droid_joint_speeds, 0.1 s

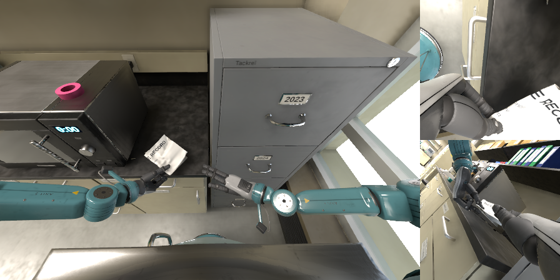R joints 49 52 -105 120 -61 -25 107, 320 -46 914, 30 48 -82, 44 70 57, 27, tips 55 105 74, 27 143 97, 5 150 106. L joints 72 65 -125 130 -23 -34 -91, 376 162 955, 74 -67 -3, 3 -2 100, 0, tips 15 -40 125, 16 -53 126, 6 -44 66. Torso joints 398. Camera 117 -1 1449, 63 -1 -78, -2 -100 0

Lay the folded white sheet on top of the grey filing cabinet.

[0.00, 0.00, 0.01, -0.01, -0.01, 0.01, 0.01, 0.72, 0.000, 0.000, 0.000, 0.000, 0.000, 0.000, 0.000, 0.000, 0.000, 0.31, 0.04, -0.04, 0.08, 0.40, 0.06, -0.20, 1.00, 0.000, 0.000, 0.000, 0.000, 0.000, 0.000, 0.000, 0.000, 0.000, 0.000]
